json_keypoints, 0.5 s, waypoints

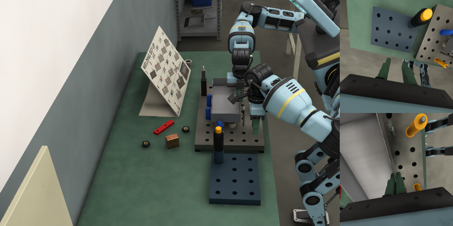R 434 36 111, 0 0 -100, -100 0 0, 3. L 391 399 236, 1 0 -100, 0 -100 0, 31. Base. Camera 493 1579 1165, 13 -80 -59, -99 -11 -7
{"right": {"points": [434.4, 35.9, 230.6, 445.6, 36.2, 110.6, 422.8, 36.2, 110.6]}, "left": {"points": [390.8, 399.0, 356.3, 391.4, 373.6, 236.3, 391.6, 425.1, 236.4]}, "base": [0.0, 0.0, 0.000]}

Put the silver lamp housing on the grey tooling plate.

{"right": {"points": [432.9, 36.3, 219.1, 444.0, 36.6, 99.2, 423.7, 36.7, 99.1]}, "left": {"points": [390.5, 399.0, 356.5, 391.1, 373.6, 236.4, 391.3, 425.0, 236.5]}, "base": [0.0, -0.1, 0.000]}
